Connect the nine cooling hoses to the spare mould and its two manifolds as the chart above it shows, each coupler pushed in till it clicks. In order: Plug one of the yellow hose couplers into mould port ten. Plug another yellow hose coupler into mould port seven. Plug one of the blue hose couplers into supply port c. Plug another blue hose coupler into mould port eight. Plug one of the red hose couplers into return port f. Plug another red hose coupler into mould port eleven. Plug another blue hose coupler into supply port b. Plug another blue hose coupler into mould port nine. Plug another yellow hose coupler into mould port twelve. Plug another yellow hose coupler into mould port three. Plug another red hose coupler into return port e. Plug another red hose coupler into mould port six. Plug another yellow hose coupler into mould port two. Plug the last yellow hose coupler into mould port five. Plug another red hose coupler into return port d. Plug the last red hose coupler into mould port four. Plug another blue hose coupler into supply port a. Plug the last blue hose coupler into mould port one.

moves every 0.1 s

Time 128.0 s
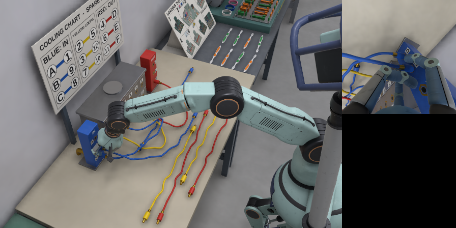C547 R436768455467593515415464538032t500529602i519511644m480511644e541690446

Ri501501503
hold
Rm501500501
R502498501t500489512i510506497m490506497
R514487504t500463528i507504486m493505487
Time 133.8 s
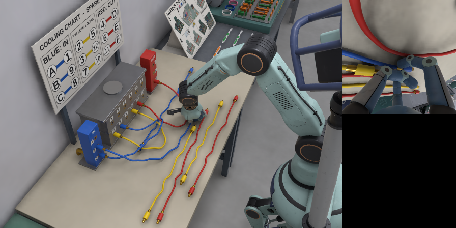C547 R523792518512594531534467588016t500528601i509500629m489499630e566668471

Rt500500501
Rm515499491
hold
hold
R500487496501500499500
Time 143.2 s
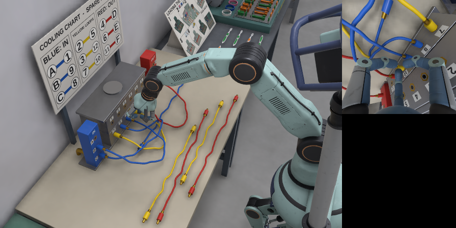C547 R464769502468593515416464541015t500488631i514509630m484508632e560670465

R537481493500528499500
R538488494500529498500
R538492495500530499500t500499500
R536495495500529499500
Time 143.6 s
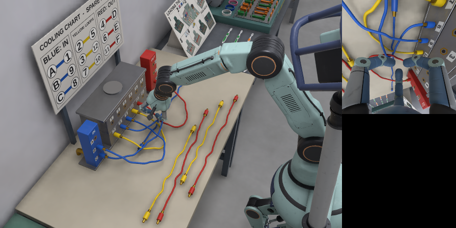C547 R481761499477593527441464572019t500483633i515509632m484509632e570661460

R536498495499529499500
R537500496499530499500
R536501496500529499500
R536504496500529499500
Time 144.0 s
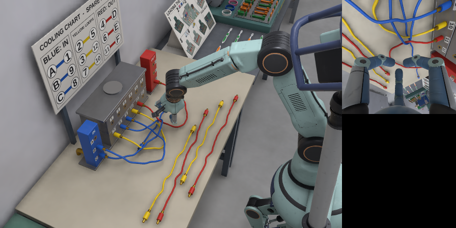C547 R500760497493594534482465592019t500482633i515509632m484509632e576656457

R536509496499529499500
R536515496499529499500
R534523496500528499500
R527529497500524500500
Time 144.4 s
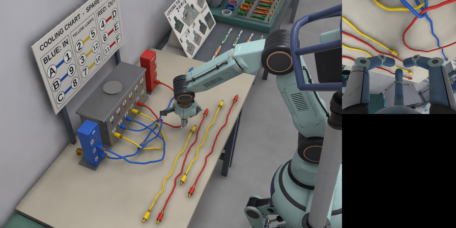C547 R516767496508594534523466591019t500482633i515509632m484509632e578655457

R516531499499516500500
R507524500499509499500
R502512500
R500502499500501500500
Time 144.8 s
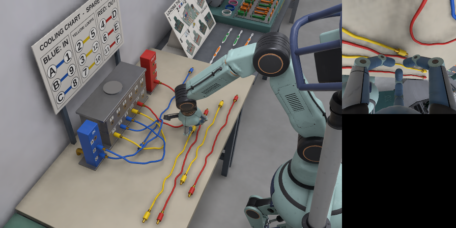C547 R520777496514594531537466586019t500482633i515509632m484509632e573659459

hold
R500500500
Rt500511507
Rt500516501
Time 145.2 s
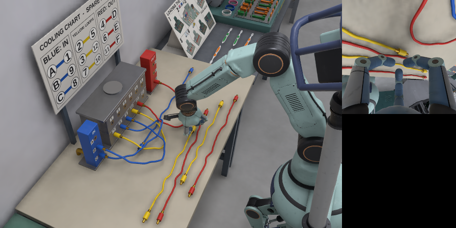C547 R520777495514594531537466586019t500482633i515509632m484509632e573659459

Rt500522490
Rt500525483
Rt500523481
Rt500520479
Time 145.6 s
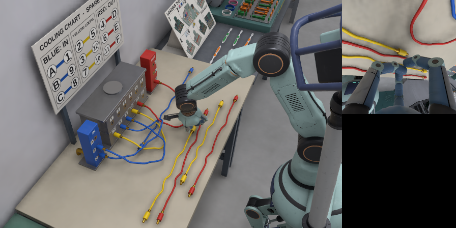C547 R520777495514594531537466586016t500514621i515509632m484509632e573659459

Rt500515481
hold
hold
hold
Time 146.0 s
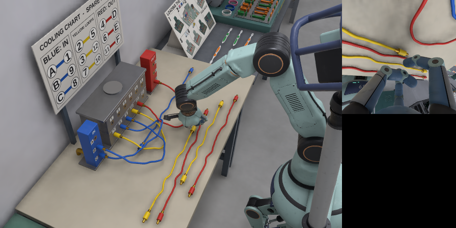C547 R520777495514594531537466586026t500528603i515509632m484509632e573659459

R499510502498500496500
R497520504496500492500
R496524504496500491500
R498523502497500494500
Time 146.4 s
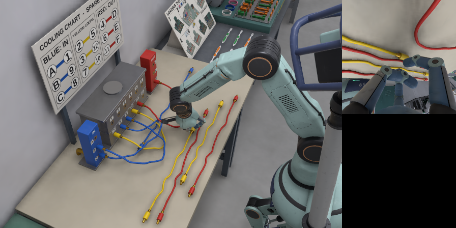C547 R520784496523594527534466588027t500529602i515509632m484509632e566665462

R500520500498500497500
R501517500
R500512500t500500499
R499508500
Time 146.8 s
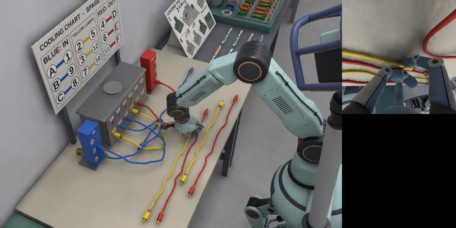C547 R520791497525593525533467588026t500528602i515509632m484509632e561669463

hold
R500501500
hold
Rt500500501
Ri492494502m509495502
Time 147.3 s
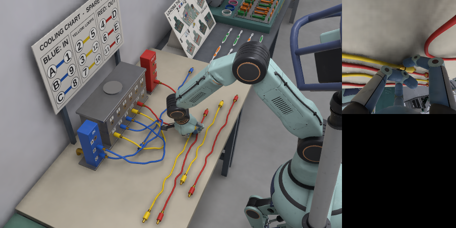C547 R519792497525593525533467588026t500529601i515509632m484509632e560670463

Ri490494499m511494499
Ri486491488m515492488
Ri485492487m515492487
Rt500500499
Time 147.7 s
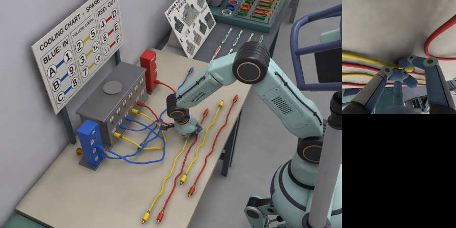C547 R519792497525593525533467588017t500528602i510503631m490502632e560670463

Ri486498493m514498493
hold
hold
hold
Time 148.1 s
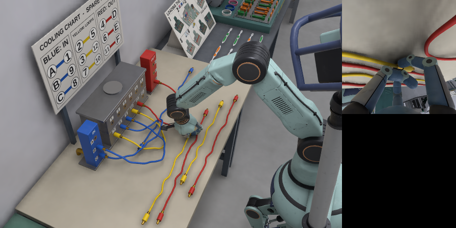C547 R519792496525593525533467588016t500529601i510501631m490500632e560670463

hold
R499488503503499502500
R498476508505498505500
R496468518506496506500
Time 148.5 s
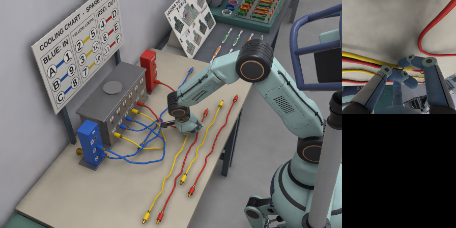C547 R519788498523593528533465588016t500529601i510501631m490500632e564666462

R493465529507494505500
R492468539506492503500
R491471546505490502500
R491475549504489501500
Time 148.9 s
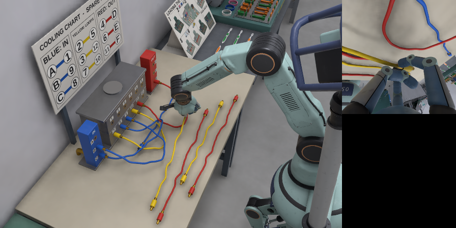C547 R516774512513592538527460588016t500529601i510501631m490500632e571662464

R490476552504488500500
R489477551503486500500
R487479548503482500500
R485482540502478500500
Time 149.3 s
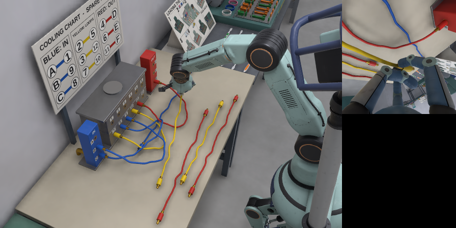C547 R509763537503590544505456590016t500529601i510501631m490500632e572663470

R484486529502475500500
R484490517501474501500
R484493506500474501500
R484496497500473500500
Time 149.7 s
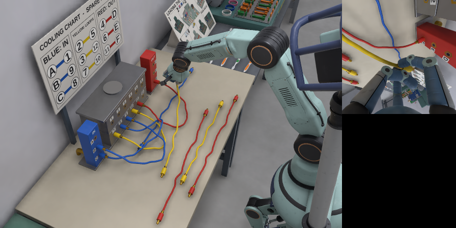C547 R503758545488589543476455586016t500528601i510501631m490500632e574663473

R486500489499473499500
R486502485498473499500
R486503483498473499500
R486506483498473499500
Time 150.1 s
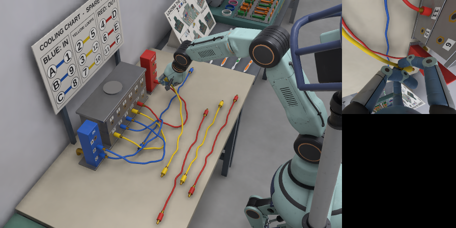C547 R495759539472590532439457567016t500529601i510501631m490500632e575662473

R485510485498474499500
R483518489498474498500
R482526492498476497500
R482533499498482497500
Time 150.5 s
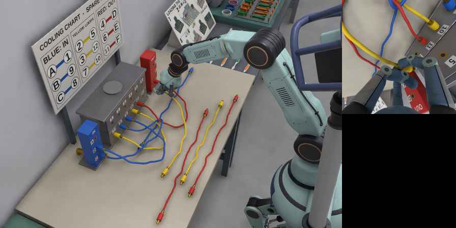C547 R489764534466592519419461544016t500529601i510501631m490500632e571667477

R484537504499489498500
R487534506499495499500
R490525505500498500500
R495513503500499500500
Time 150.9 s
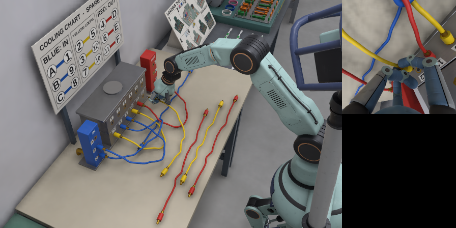C547 R482780535466593513412464532016t500529601i510501631m490500632e563677483

R499504501
hold
hold
R495496501
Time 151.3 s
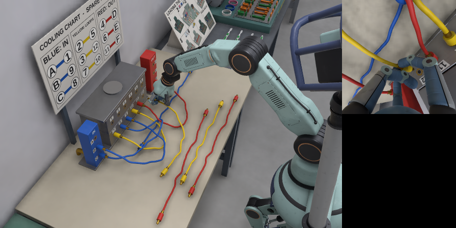C547 R481781535466593512412464532016t500529601i510501631m490500632e562678483

R490494502
R489495503
R491498503
R495499502
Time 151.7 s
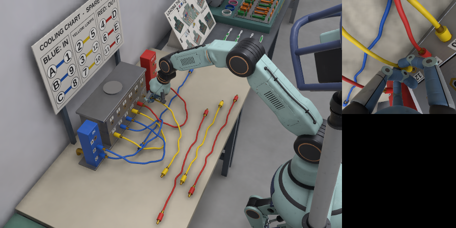C547 R477780536466593512412464532016t500528601i510501631m490500632e560680484

hold
hold
hold
R499501501
R498501502
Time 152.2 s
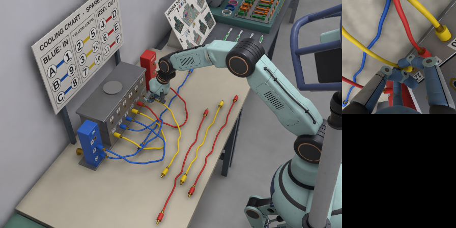C547 R477780537466593513412464532016t500529601i510501631m490500632e560680484

R497502503
R497503504
R497503503
R497501502
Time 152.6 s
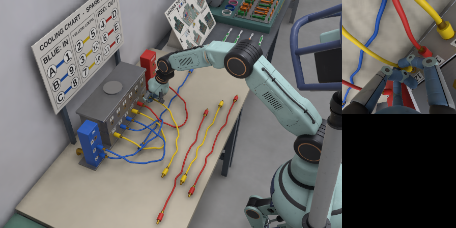C547 R475781538466593512412464532016t500528601i510501631m490500632e559682485

R496500502
R496499502
R496499501
R496499501
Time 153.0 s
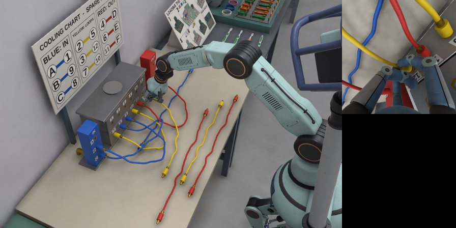C547 R474780539466593513412464532016t500529601i510500631m490499631e558683485

R495500501
R495500501
R494500502
R493500503
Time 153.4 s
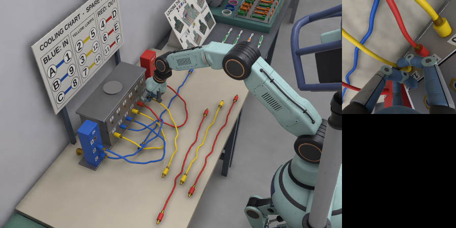C547 R473780539467593512412464532016t500529601i510498630m490497631e558685485

R492500504
R491500504
R491501504
R491501504
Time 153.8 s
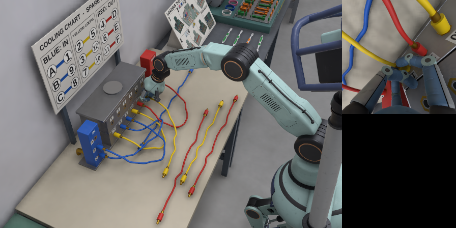C547 R471780540467593512412464532018t500529601i510496629m490494629e557687486

R499501500
Rm513506495
hold
R498501501t500500501
Rm514504493
hold
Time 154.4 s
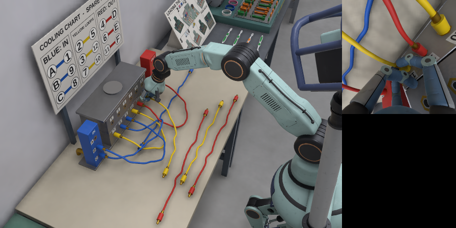C547 R471780539466593513412464532017t500529602i510497630m490496630e557686486

hold
R502500499
R507500497
R507500496
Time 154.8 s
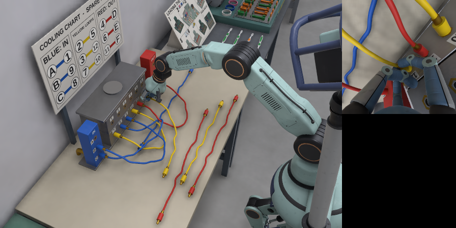C547 R473780539466593513412464532016t500529602i510502632m490501632e558684485

hold
hold
Ri495499498m506499498
Ri512508504m488508504
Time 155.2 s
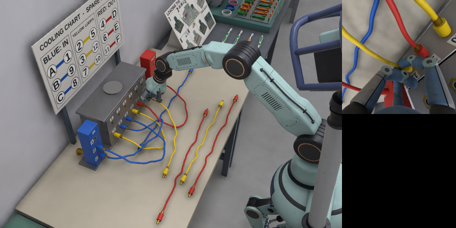C547 R473780539466593513412464532017t500529602i510503633m489502633e558684485

Ri517512509m484513509
Ri517513508m484514508
Ri509507506m489510506
Ri499500504m499501504
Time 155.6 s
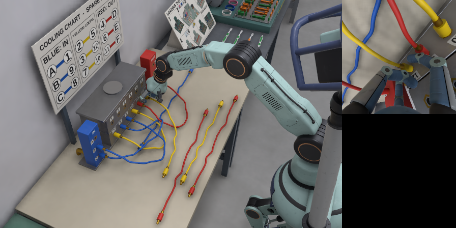C547 R474780539466593512412464532042t500528602i524515641m473516642e558683485

Rt500500499i492493502m504497502
R500501500i493492502m505495501
Ri493491502m504497500
Ri499499502m503498501
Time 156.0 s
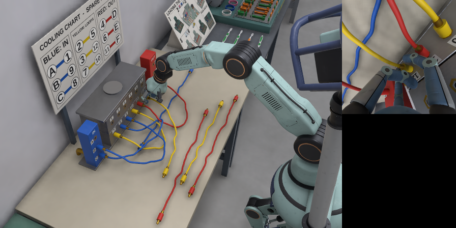C547 R474780538466593512412464532032t500529601i517506644m477512644e558684485

Ri502503502m503499502
Rt500500501i503505501m502500502
R501497499t500489513i497501491m507497492
R505482493500499500500t500463528i497500487m505498487
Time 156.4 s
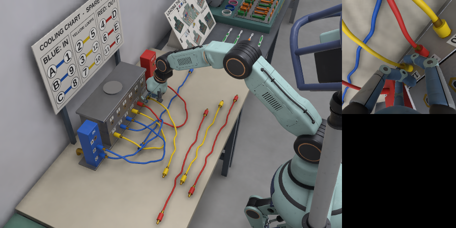C547 R474780538466593513412464532029t500527605i518510644m481511644e558683485

R509466484500496500500t500458528
R513460469500487500500t500469517m501500493
R515464457500478500500t500483507m500500498
R516472449499473499500
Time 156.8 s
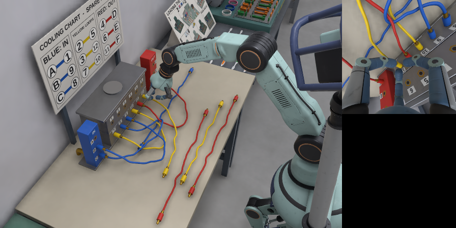C547 R480763523464593505407464510018t500484633i516509633m485509632e567670477

R516482446499471499500
R514490446499470499500t500499499
R512493446499469499500
R511497447499469499500
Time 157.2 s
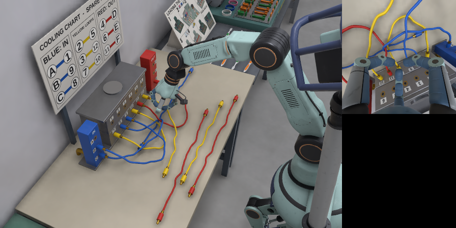C547 R486759499466594489412465469019t500482633i516509633m485509632e574661469

R511500448499470499500
R510504446499470499500m500500501
R509507446500470499500
R509510445500470499500
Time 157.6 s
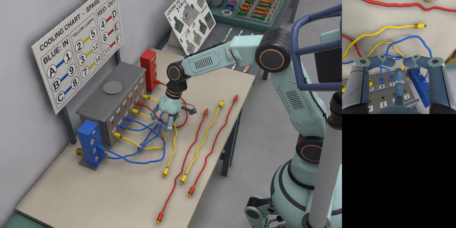C547 R491761475476594476434466433019t500482632i516509633m485509633e576658463

R509512446499470500500
R509519450499473500500
R508526457500478499500
R505530471500484499500
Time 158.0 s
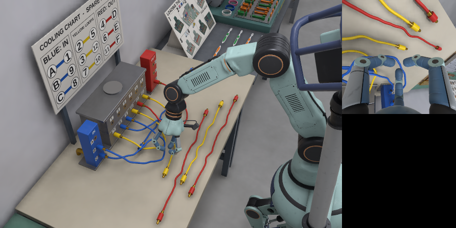C547 R496770454487594469463466413019t500482632i516509633m485509633e573659458

R502529485499490500500
R501519494499495500500
hold
hold
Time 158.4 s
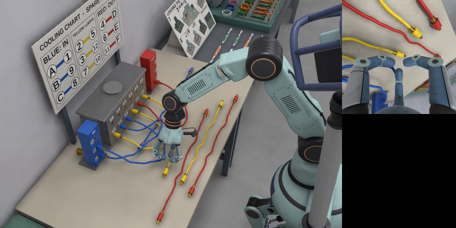C547 R496777452489594467469466411019t500482632i516509633m485509633e568662458

hold
Rt500505504
Rt500513504
Rt500519496
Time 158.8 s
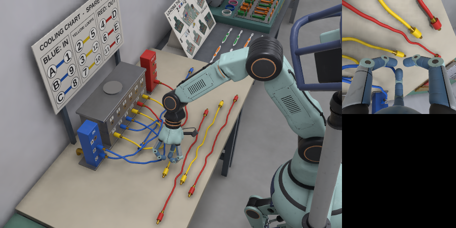C547 R496777452489594467469466411016t500487636i516509633m485509633e568662458

Rt500524484
Rt500523482
Rt500521480
Rt500518481
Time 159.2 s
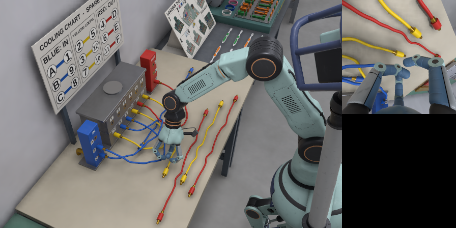C547 R496777452489594467469466411020t500519614i516509633m485509633e568662458

Rt500512485
hold
hold
R499521501502501504500t500501499
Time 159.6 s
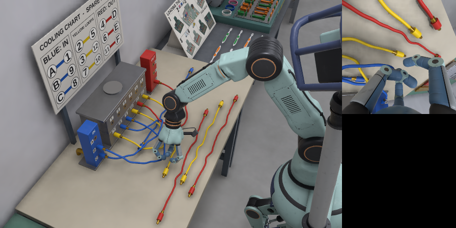C547 R496777452488594468469466411026t500528602i516509633m485509633e568662458

R498539503504501507500
R498535503503501505500
R498521501
R499512500
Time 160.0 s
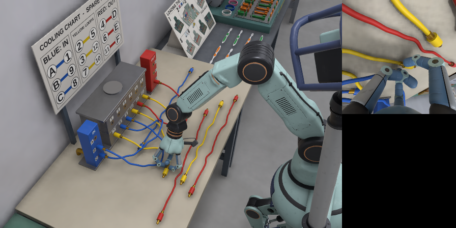C547 R495790453483594471470467411026t500528602i516509633m485509633e563666459

R500508500t500500499
R500504500
Rt500500499
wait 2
Rt500500501i491495502m509495502
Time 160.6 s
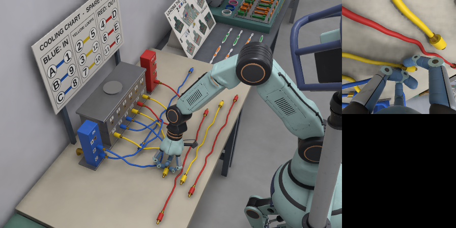C547 R495792453482594471470467411026t500528601i516509633m485509633e562667459

Ri486492490m514492489
Ri486491488m515492488
Ri485492487m515492487
Ri485495486m516496486
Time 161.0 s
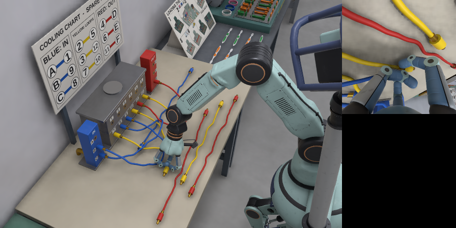C547 R495792453482594471470467411016t500528602i510502629m490501629e562667459

Rt500500499i483499486m518500486
hold
Ri483501488m517502488
hold
